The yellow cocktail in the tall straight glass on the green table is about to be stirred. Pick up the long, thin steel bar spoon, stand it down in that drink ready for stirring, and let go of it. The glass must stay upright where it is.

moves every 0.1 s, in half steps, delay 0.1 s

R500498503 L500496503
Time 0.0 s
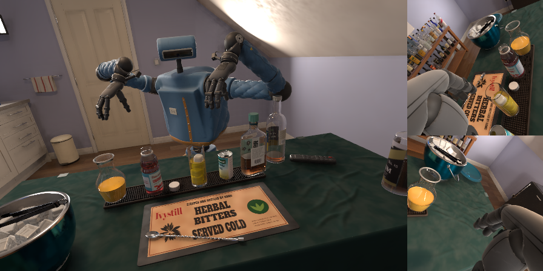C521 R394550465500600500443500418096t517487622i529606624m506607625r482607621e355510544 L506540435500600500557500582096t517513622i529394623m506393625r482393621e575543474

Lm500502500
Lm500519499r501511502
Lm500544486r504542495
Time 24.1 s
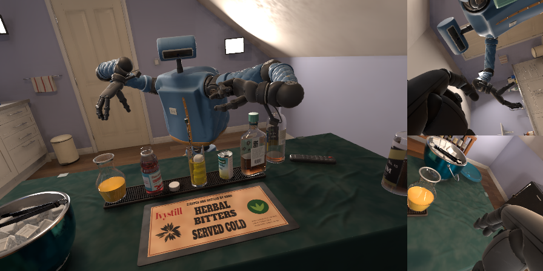C521 R394551465500600500443500418096t517487622i529606624m506607625r482607621e355510544 L502535411402519490516534407044t517495621i527412622m506456574r487460567e563522465

hold
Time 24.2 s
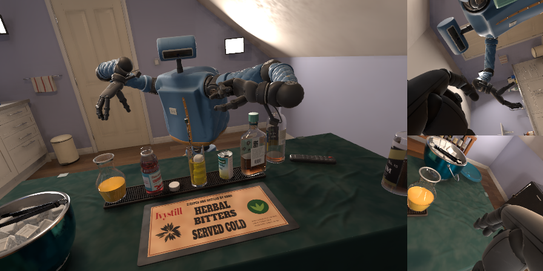C521 R394551465500600500443500418096t517487622i529606624m506607625r482607621e355510544 L502535411402519490516534407044t517495621i527412622m506456574r487460567e563522465

done
